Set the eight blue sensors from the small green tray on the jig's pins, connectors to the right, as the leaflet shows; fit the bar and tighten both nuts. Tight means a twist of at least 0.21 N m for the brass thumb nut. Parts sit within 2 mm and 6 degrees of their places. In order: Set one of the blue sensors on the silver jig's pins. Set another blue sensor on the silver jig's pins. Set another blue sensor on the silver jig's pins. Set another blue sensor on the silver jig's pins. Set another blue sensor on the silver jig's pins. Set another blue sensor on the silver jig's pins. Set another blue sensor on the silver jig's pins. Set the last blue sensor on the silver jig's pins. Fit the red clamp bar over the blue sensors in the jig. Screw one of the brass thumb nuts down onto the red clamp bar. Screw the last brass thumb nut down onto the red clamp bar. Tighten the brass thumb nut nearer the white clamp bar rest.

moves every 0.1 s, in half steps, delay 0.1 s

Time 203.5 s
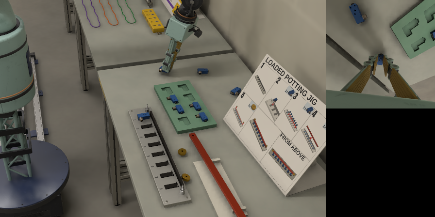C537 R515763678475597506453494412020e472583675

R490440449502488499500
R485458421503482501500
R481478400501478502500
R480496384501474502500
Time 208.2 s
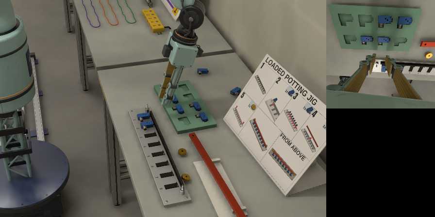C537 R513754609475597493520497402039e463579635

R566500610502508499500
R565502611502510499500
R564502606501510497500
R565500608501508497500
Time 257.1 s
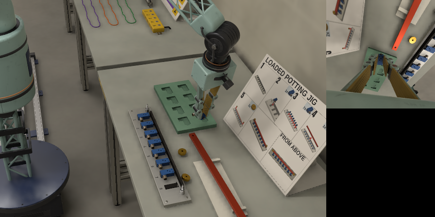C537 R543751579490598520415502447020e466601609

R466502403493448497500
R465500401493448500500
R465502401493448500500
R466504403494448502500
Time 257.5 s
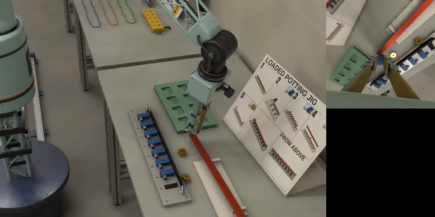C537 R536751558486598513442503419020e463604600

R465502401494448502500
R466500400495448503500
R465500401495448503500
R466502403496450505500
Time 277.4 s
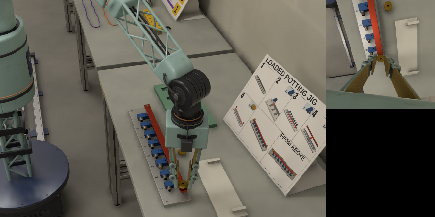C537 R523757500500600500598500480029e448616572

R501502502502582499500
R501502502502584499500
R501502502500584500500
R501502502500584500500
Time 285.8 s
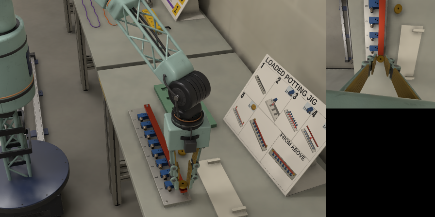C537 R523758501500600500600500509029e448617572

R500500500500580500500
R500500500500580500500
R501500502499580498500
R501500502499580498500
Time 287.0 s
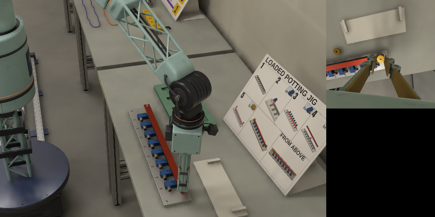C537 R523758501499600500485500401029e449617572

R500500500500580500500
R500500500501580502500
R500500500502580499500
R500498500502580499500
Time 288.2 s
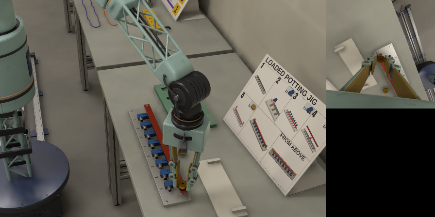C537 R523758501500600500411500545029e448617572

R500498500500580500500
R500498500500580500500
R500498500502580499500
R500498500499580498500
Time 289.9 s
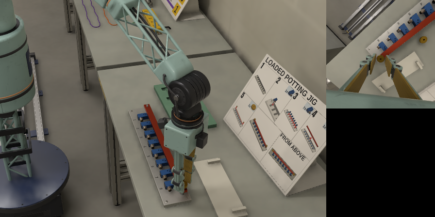C537 R523758501500600500552500585037e448617572

R500500500500420500500
R500500500500418500500
R500500500500418500500
R500500500500420500500
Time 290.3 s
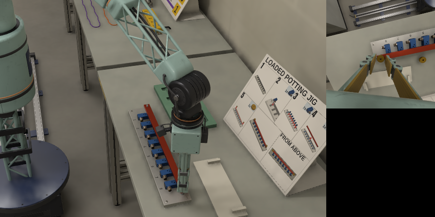C537 R523758501500600500493500600037e448616572

R500500500500420500500
R500500500500420500500
R500500500500420500500
R500500500500420500500
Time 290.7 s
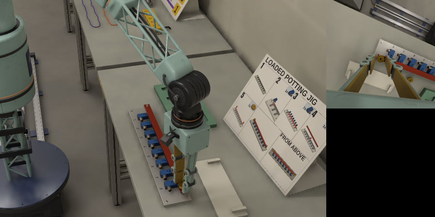C537 R523758501500600500443500582037e448616572

R500500500500420500500
R500500500500418500500
R500500500500418500500
R500500500500420500500
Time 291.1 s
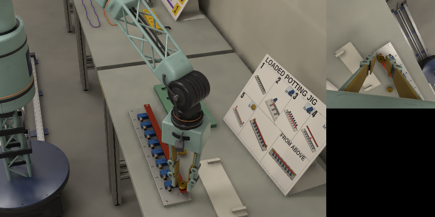C537 R524758501500600500406500535037e448616572

R500500500500420500500
R500500500500420500500
R500500500498420501500
R500500500498420501500
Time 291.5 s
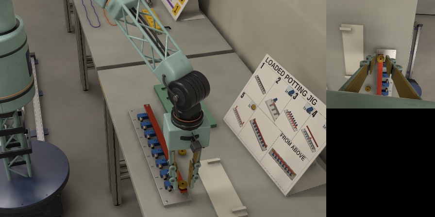C537 R523758501500600500405500468037e448616572

R501500502500420500500
R500500500500420500500
R500500500500420500500
R500500500500420500500
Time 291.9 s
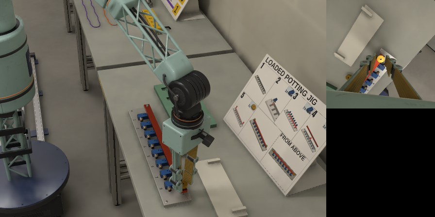C537 R524758501500600500435500424037e448616572

R500500500500420500500
R500500500500420500500
R500500500500420500500
R500500500500420500500
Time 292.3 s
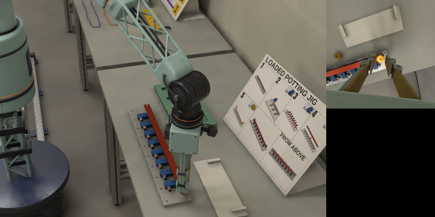C537 R524758501500600500497500400037e448616572

R500500500500420500500
R500500500500420500500
R500500500500420500500
R500500500500418500500
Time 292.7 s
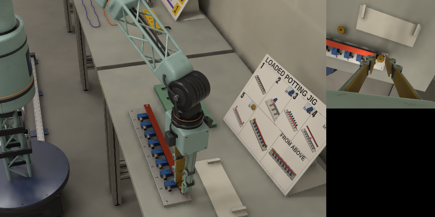C537 R524758501500600500548500412037e448617572

R500500500500420500500
R500500500499420498500
R500500500499420498500
R500500500500420500500
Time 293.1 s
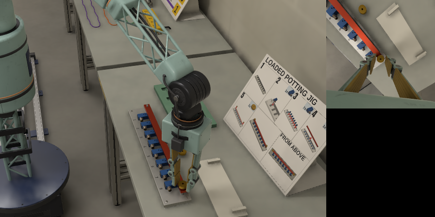C537 R524758501500600500590500456037e448616572

R500502500498420501500
R500502500498418501500
R500498500500418500500
R500500500500420500488
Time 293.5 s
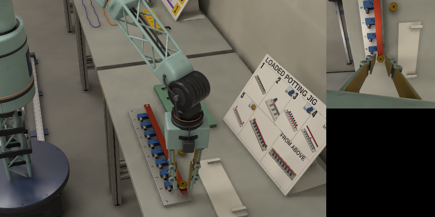C537 R524758501500600499599500515037e448616572

R500500500500438500500
R500498500500468500500
hold
R500500500500504500500
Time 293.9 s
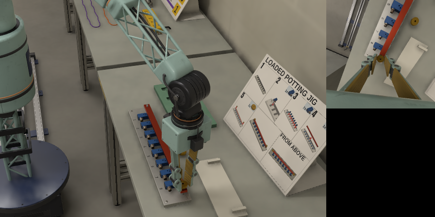C537 R523758501500600500583500556029e448616572

R500500500500528500500
R500500500500560500495
R500500500500578500500
R500500500500582500500
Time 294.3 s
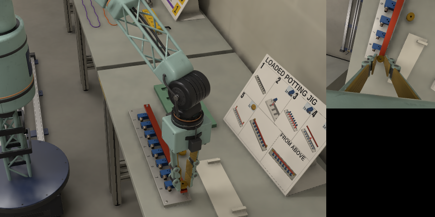C537 R523758501500600500593500537029e448616572

R500500500500582500500
R500500500500582500500
R500500500500582500500
R500500500502582499500
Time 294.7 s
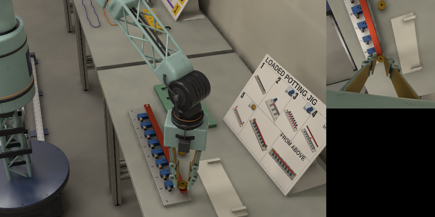C537 R523758501500600500595500469029e448617572

R500500500502582499500
R500500500500582500500
R500500500498582501500
R500500500500584500500
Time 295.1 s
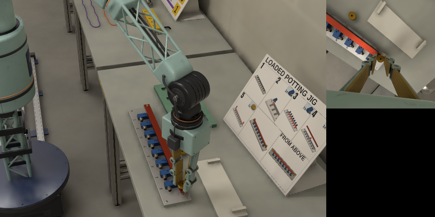C537 R523758501500600500559500420029e448617572

R500500500502584499500
R500500500501582497500
R500500500500580500500
R502500499500582500500
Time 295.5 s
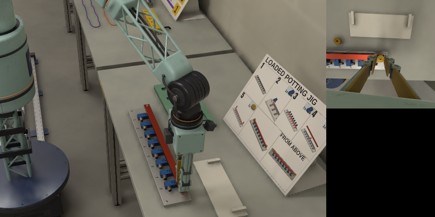C537 R523758501501600500501500400029e448616572

R502500499500582500500
R500500500500582500500
R500500500500582500500
R500500500500582500500
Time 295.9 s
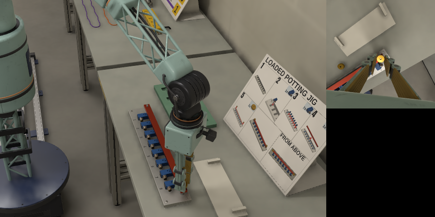C537 R523758501500600500450500414028e448616572

R500500500500582500500
R500500500500582500500
R500500500500582500500
R500500500500582500500
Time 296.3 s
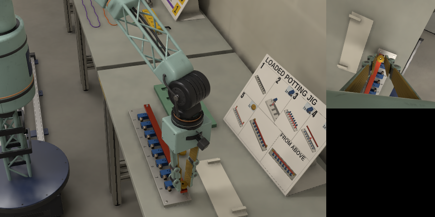C537 R523758501500600500406500466028e448616572

R500500500502582499500
R500500500502582499500
R500500500500584500500
R500500500500584500500
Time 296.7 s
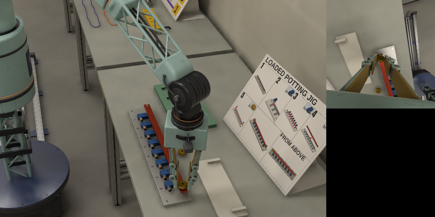C537 R523758501500600500404500527029e448617572

R500500500500582500500
R500500500500580500500
R500500500500582500500
R500500500500582500500
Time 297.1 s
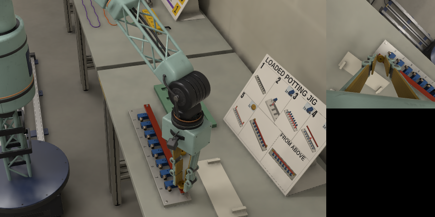C537 R523758501500600500432500573028e448617572

R500498500500582500500
R500498500500582500500
R500498500500582500500
R500498500500584500500
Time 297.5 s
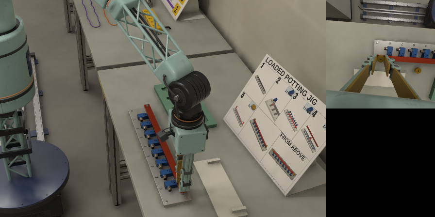C537 R523758501500600500487500599028e448617572

R500498500500584500500
R500498500500572500514
R500498500500546500508
R500498500500520500500
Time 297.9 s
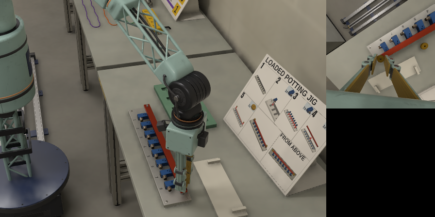C537 R523758501500600500549500587031e448617572

R500500500500506500500
hold
hold
hold
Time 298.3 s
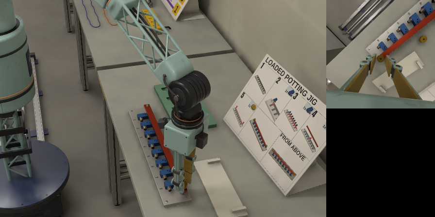C537 R523758501500600500553500585037e448617572

hold
R500500500500466500500
R500500500500432500500
R500500500500418500500
R500500500500418500500
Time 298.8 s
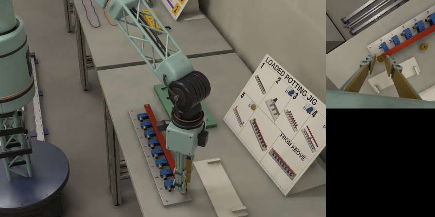C537 R523758501500600500524500597037e448617572

R500500500500418500500
R500500500500420500500
R500500500500420500500
R500500500500420500500
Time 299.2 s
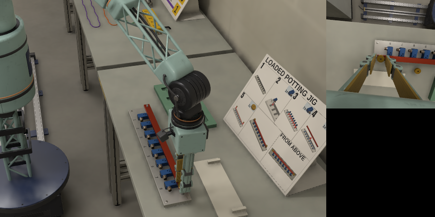C537 R523758501500600500471500596037e448617572

R500500500500420500500
R500500500500420500500
R500500500500418500500
R500500500500418500500
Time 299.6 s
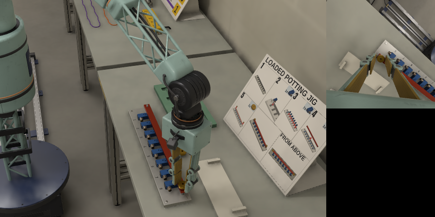C537 R524758501500600500417500556037e448617572

R500500500500420500500
R500500500500420500500
R500500500500420500500
R500500500500420500500
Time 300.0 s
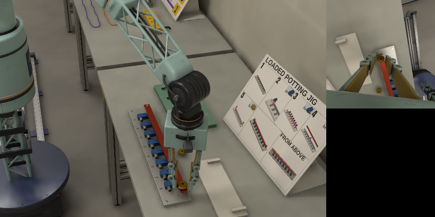C537 R524758501500600500400500505037e448617572

R500500500500420500500
R500500500500420500500
R500500500500420500500
R500500500500418500500
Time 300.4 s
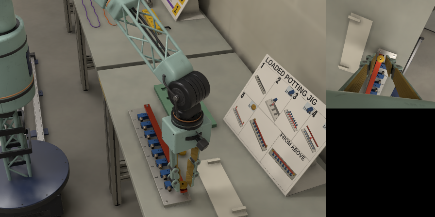C537 R524758501500600500415500448037e448617572

R500500500498418501500
R500500500498420501500
R501500502500420500500
R500500500500420500500
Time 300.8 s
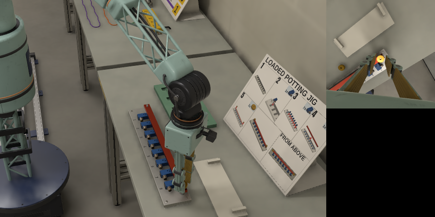C537 R524758501500600500460500408037e448617572

R500500500500420500500
R500500500500420500500
R500500500500420500500
R500500500500418500500
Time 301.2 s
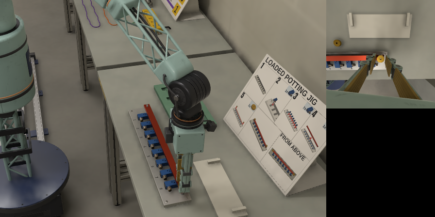C537 R524758501500600500520500402037e448617572

R500500500500420500500
R500500500500420500500
R500500500500420500500
R500500500500418500500
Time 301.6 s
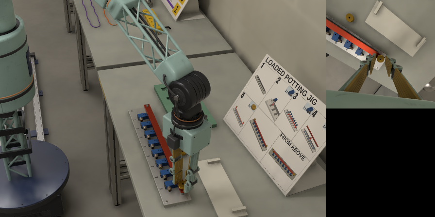C537 R524758501500600500572500431037e448617572

R500500500500418500500
R500500500500420500500
R500500500500420500500
R500500500500420500500
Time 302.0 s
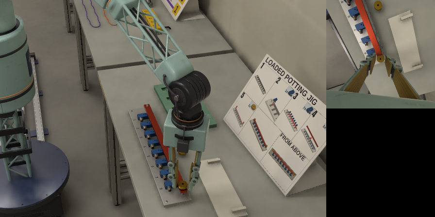C537 R524758501500600500600500492037e448617572

R500500500500420500500
R500500500499420498488
R500500500499438498500
R500500500500466500500
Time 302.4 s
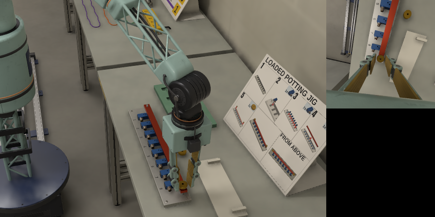C537 R524758501500600500590500544037e448616572

R500500500
R500500500500504500500
R500500500500530500500
R500500500500560500495
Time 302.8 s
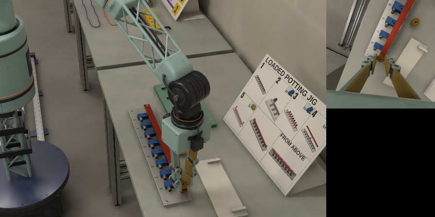C537 R523758501500600500583500556029e448616572

R500500500500578500500
R500500500500582500500
R500500500500582500500
R500500500500582500500
